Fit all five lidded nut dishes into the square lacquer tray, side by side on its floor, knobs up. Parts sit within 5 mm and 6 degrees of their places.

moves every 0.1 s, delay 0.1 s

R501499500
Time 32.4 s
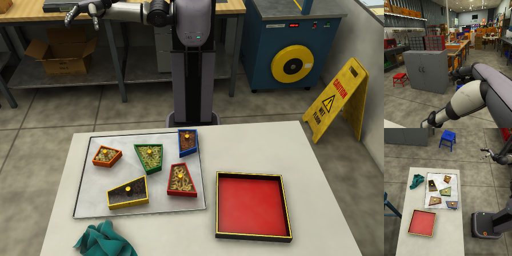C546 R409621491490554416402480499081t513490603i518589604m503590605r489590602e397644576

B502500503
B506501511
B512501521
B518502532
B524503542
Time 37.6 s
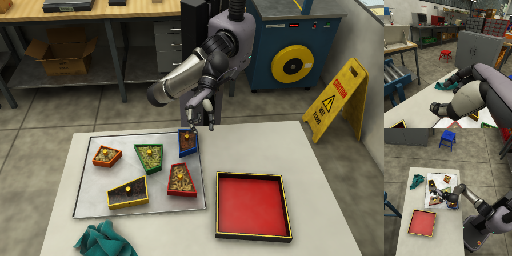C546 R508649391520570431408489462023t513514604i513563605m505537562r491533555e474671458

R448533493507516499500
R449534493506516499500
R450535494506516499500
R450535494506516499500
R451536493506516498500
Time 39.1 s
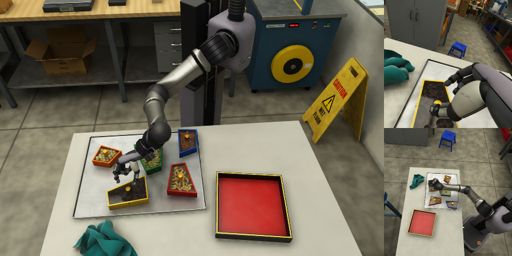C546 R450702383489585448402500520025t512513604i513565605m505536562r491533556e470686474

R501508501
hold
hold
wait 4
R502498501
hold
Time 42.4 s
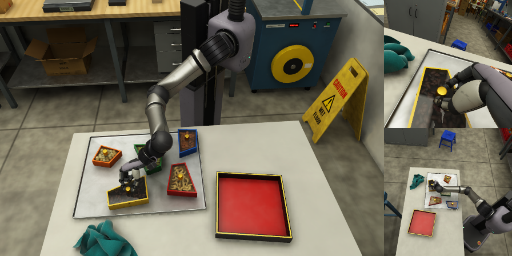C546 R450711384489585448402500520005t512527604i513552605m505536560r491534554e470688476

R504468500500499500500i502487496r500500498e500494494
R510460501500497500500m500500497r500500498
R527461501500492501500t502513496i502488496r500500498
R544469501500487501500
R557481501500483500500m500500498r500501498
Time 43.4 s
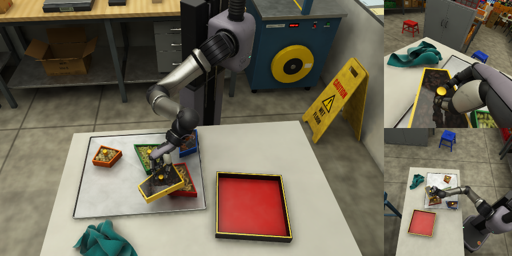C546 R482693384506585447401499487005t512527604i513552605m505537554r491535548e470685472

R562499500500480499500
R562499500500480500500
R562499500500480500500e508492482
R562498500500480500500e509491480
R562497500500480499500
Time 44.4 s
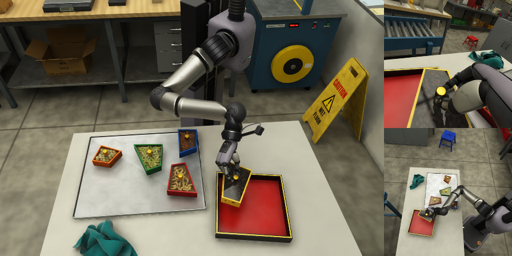C546 R542694383537585463431499428005t512527604i513552605m505538553r491535547e479669452

R555501499500482499500
R548504499500485499500
R538509500500488499500
R528511500500491500500
R517511500500494500500
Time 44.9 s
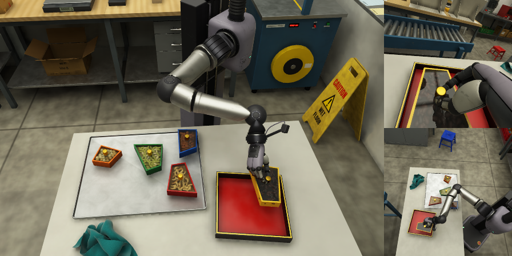C546 R563696383545585473449500414005t512527604i513552605m505538553r491535547e486653443

R508509501
R502506501
hold
hold
hold
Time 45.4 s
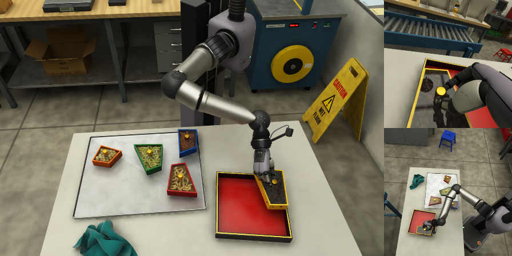C546 R568700383547585476454500411005t512527604i513552605m505538553r491535547e490648441

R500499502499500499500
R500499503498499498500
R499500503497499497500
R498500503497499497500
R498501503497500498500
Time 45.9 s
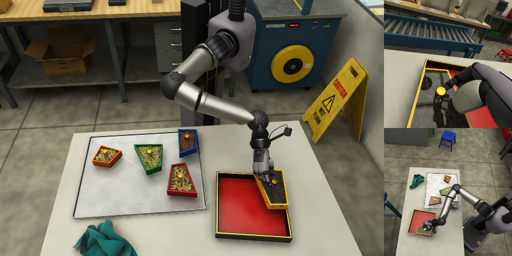C546 R568700383549583474454499411005t512527604i513552605m505538553r491535547e487651442

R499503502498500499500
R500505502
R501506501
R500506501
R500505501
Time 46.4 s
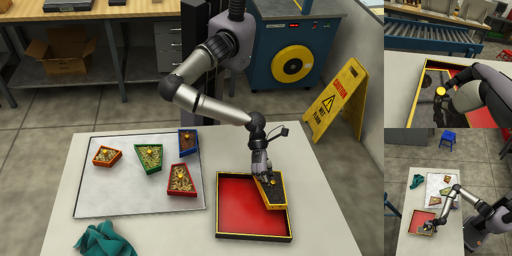C546 R567702383550582473454498411005t512527604i513552605m505538553r491535547e487652443

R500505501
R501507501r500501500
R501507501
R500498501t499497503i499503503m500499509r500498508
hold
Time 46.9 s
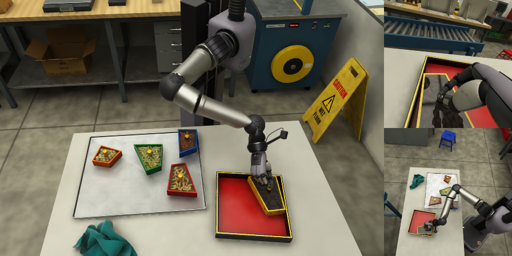C546 R567705383550582473455498411000t513535602i514544603m505537553r491536547e488651442

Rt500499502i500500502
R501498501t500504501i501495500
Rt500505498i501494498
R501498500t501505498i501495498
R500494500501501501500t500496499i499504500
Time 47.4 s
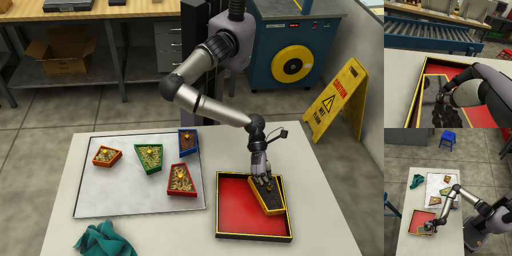C546 R567704383550582473454498411000t513534605i514544606m505536562r491534555e487651442

R499492500502502502500t500485501i499515501
R499494499503503504500t500480500i499521500
R499499499503504504500t500483500
R499504499502503503500
R500506500
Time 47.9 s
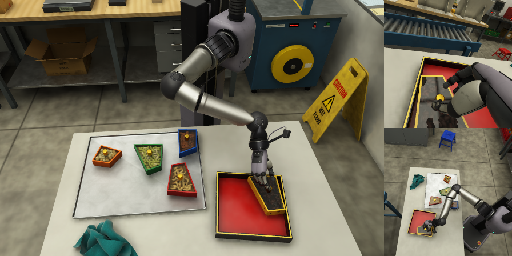C546 R566702383546585474451499413020t513517605i513562606m505537562r491534555e489648441

hold
hold
hold
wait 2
R500504500
R500509500
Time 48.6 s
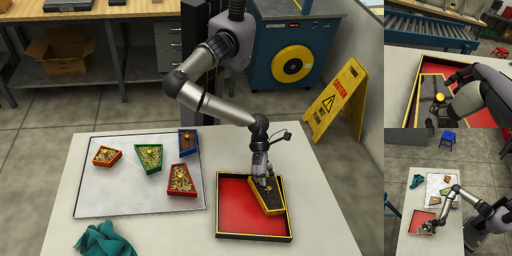C546 R566704383545585474450499413025t513513604i513565605m505537562r491534555e491647441

R499512500
R500512500t500505500i500496500
R500509500t500506500i500495500
R500506501t500506500
R500503501t500505500i500496500
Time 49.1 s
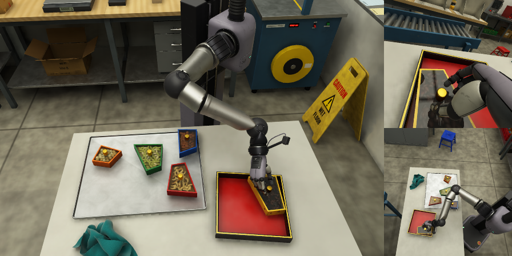C546 R566709382545585474450499413020t513517604i513562605m505537562r491534555e492646440

Rt500504500i500496500
Rt500504500i500496500
Rt500504500i500496500
Rt500504500i500496500
Rt500504500i500496500
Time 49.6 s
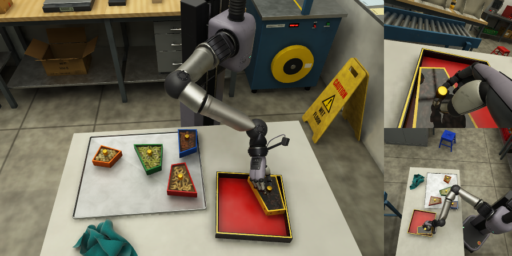C546 R566710382545585474450499413010t513524605i513556605m505537562r491534555e493646440

Rt500504500i500495500
Rt500499500i500495500
Rt500502499i500498499
Rt501508498i501494498m500500499r500500499
Rt501514496i501490496m500500497r500500497
Rt501514496i502489496
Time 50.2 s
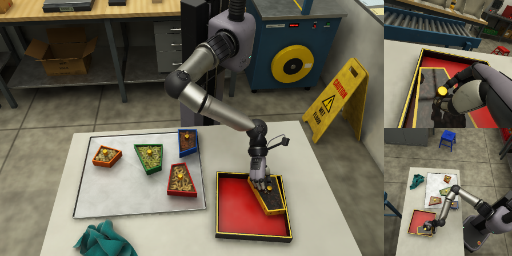C546 R566710382545585474450499413006t513526604i513552605m505537561r491534555e492646440

Ri502488496m500500497
R500499501t501513496m500500497r500500498
Rr500500498
Rm500500497r500500498
R500499501
Rm500500498r500501498
Rm500500498
hold
Rm500501498r500501498
R500497501
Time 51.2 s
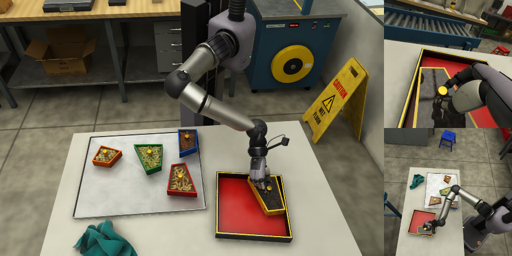C546 R566710382545585474450499413005t513527604i513552605m505537554r491535549e492646440

R501496501500502500500
R503496502500504500500
R505497504500506501500
R506498504500507501500
R505500504500506500500
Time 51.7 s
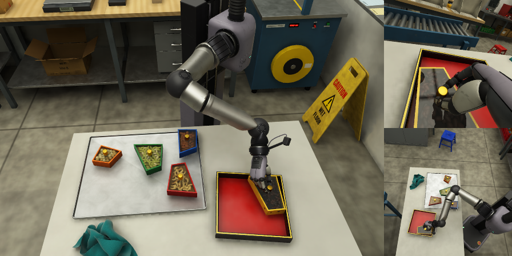C546 R566709383543586472447499415006t512527604i513552605m505538553r491535547e495644439

R503501503
R501502502
R500502501
R500502501
hold
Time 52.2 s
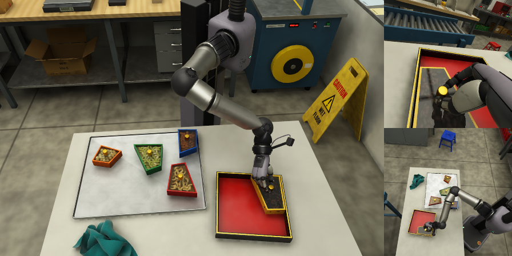C546 R568710383542585470442499418005t513527604i513552605m505538553r491535547e498642437

R500502501500500501500
hold
hold
hold
R501502501e508489499
Re517475499
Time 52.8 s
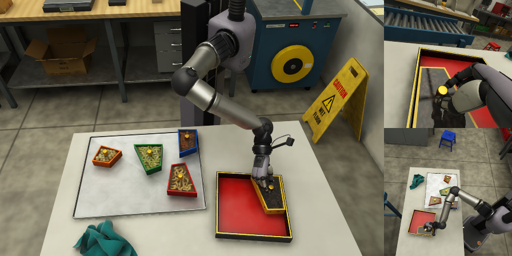C546 R568710383542586469442499418005t513527604i513552605m505538553r491535547e498642437

Re525464500
Re531460502
Re536460505
Re541461507
Re546464510
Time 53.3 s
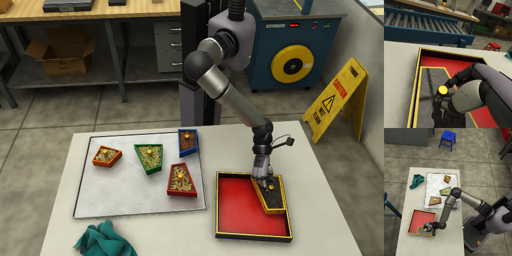C546 R568710383542585469442499418005t513528604i513553605m505538553r491535547e513624439

R500502500e549468512
Re551474514
Re551479515
Re551484516
Re550490517
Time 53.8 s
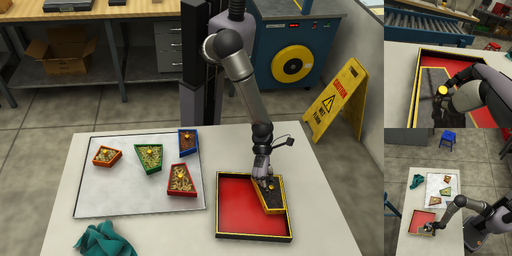C546 R568710383542585469442499418005t513527604i513552605m505538553r491535547e530613443

Re549495518
Re546499518
Re542502517
Re538505516
Re535507515
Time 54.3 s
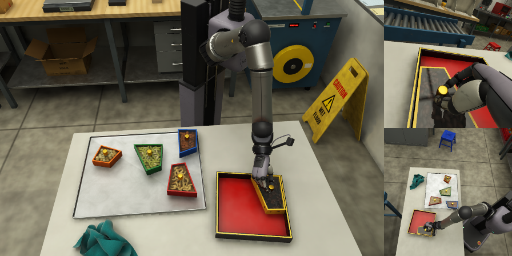C546 R568710383542586469442499418005t513527604i513552605m505538553r491535547e551610451

Re532509515
Re529510514
Re526511513
Re524511512
Rt501506498i501494498e518509509
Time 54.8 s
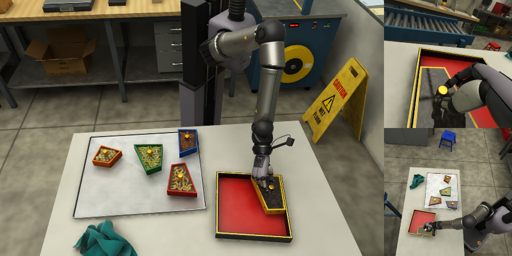C546 R568710383542586469442499418005t513527604i513552605m505538553r491535547e564613458

R500501501t500499500i500499500
R500500500t500498500i500501500
Rt500497500i500503500
R500495500t500496500i500504500
R500488501t500491500i500508500m500499502r500499502
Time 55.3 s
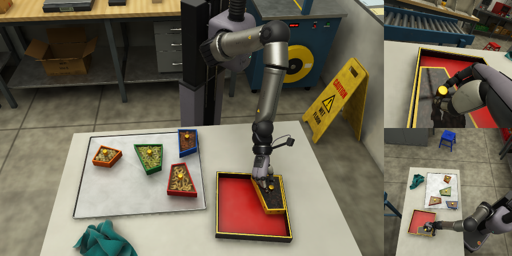C546 R568710383542586470442499418009t514525604i513555605m505538553r491535547e568615460

R495477501499499500500t499488500i499510500m500499506r500499504
R486469502500497500500t499491500m500499507r500499506
R471469504500494500500m500499506
R455476508500490500500m500500504r500500504e442468492
R444486513500487500500e430473488
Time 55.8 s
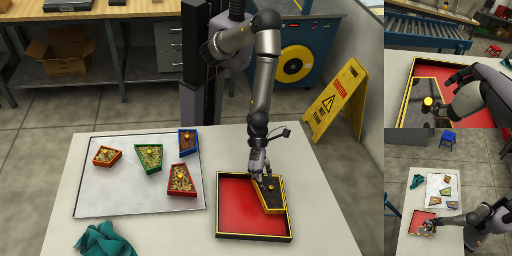C546 R561699384543586471446499416025t513513604i513565605m505536560r491534553e560606462

R441494518500486500500r500500502e423479490
R443499524501486500500m500500501e420485495
R445500529501486500500e426490503
R447500533500486500500e441493509
R449501536500486501500e459495511
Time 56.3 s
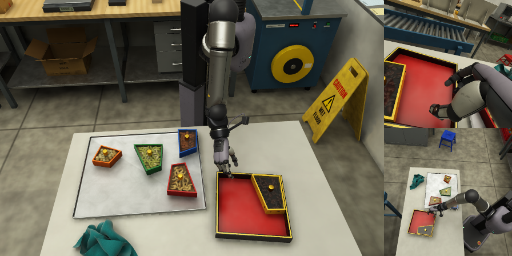C546 R534697393548586482466499406026t512513604i512566605m505536562r491534555e527597459

R453501540500486501500e478497509
R456501543501487501500e495499502
R459500547501487500500e508503494
R462500550501487500500e515509485
R465501551501486500500e515516477
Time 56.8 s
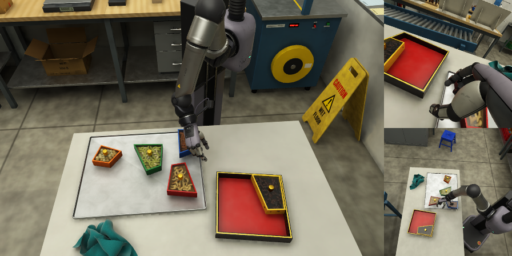C546 R511698415550586493488499401026t512513604i512566605m505536562r491534555e519596460

R469502552501486501500e511523470
R473504549501487501500e501525471
R477506545500489501500e488522478
R483511537500491500500
R488515529500493500500
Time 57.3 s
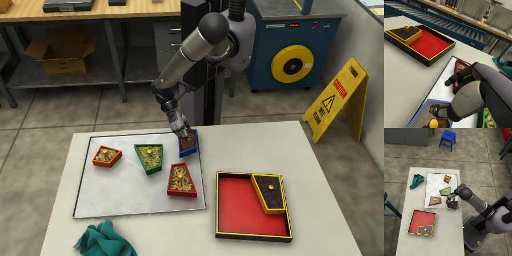C546 R500699435550587502506499400026t512513604i512566605m505536562r491534555e520604451

R493517518
R497515509
R500510503
hold
hold
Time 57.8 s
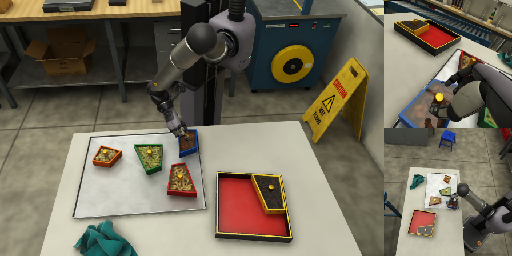C546 R497706442550586504510499401026t512513604i512566605m505536562r491534555e511610447

hold
R501504500
R501509500
R501512500
R501511500t500504500i500496500
R501508500t500505500i500495500
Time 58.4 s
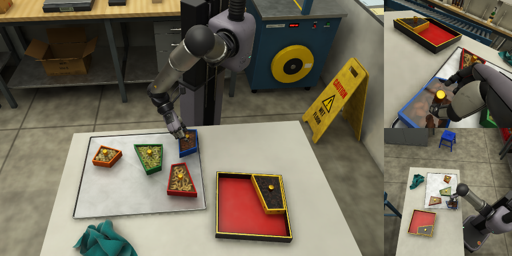C546 R497709441550586505510499401026t512513604i512566605m505536562r491534555e509613446

R501506500i500495500
Rt500504500i500495500
Rt500503500i500495500
Rt500503500i500495500
Rt500504500i500495500
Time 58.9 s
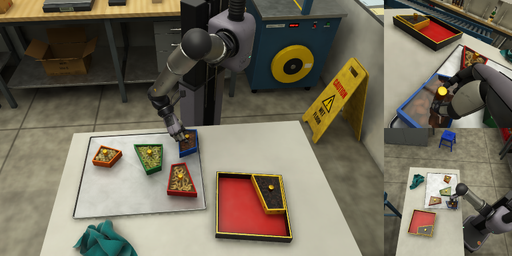C546 R497711441550586504510499401016t513519604i513558605m505536562r491534555e507614446

Ri500495500
Rt500504500i501495500
Rt500504500i501495500
Rt500504500i500499500
Rt500499500i500498500
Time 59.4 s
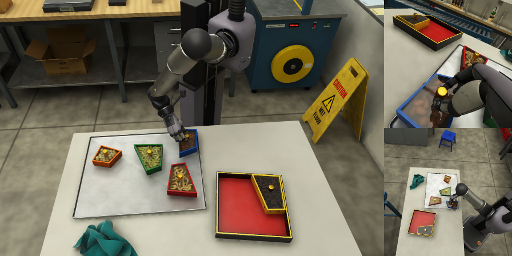C546 R497711441550586504510499401008t513523604i513552606m505536562r491534555e507614446

Rt500504499i500494498
Rt501509497i502488496m500500498r500500497
R501498501t501513496i502487495m500500497
R501491501
R501481500i502488496m500500497r500500498
R501469495500501500500r500500498
R501461487500504500500m500500497r500500498
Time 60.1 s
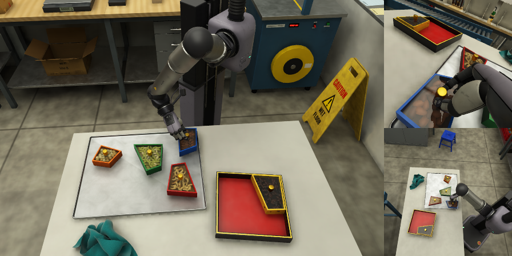C546 R497709441550586505510499401006t512525604i513550605m506536559r491534552e510612447

R501464470500510500500e533477514
R502472454500517500500m500500497r500501498e531481514
R504483443500521500500
R506490439500522500500
R509495438499523500500m500501498r500501498
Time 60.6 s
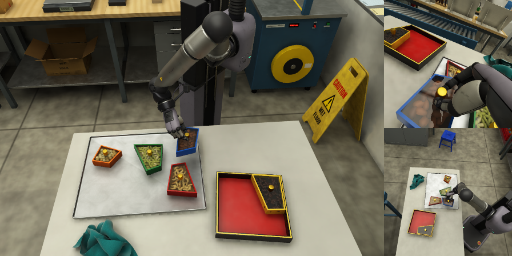C546 R498695426550587496492500400006t512525604i513550605m506537555r491535549e524603452

R512498439499523500500
R516499440499523500500
R519499442499523500500
R522499445499523500500
R524499447500523500500
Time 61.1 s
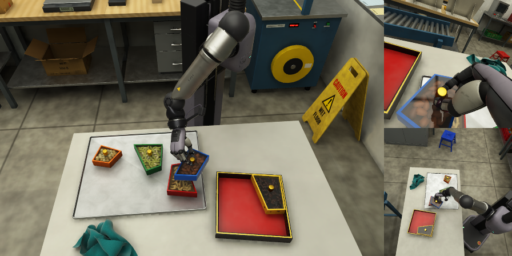C546 R504694395545586477455500411006t512525604i513550605m506538553r491536547e538604452

R527499450500523500500
R531499453500523501500
R534499458499523501500
R538498462499523500500
R541498466499523500500
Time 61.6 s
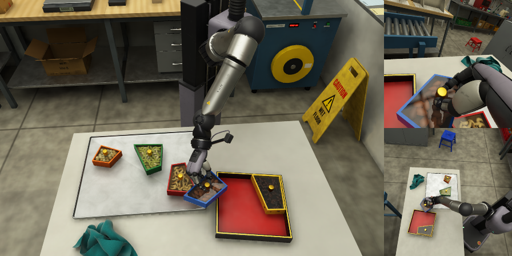C546 R517694372533587463426499432006t512525604i513550605m506538553r491536547e550609452

R544498470500523500500
R547498475500522500500
R550498479500522500500e518520495
R552499485500522500500e519523495
R553499490499522500500e520527495
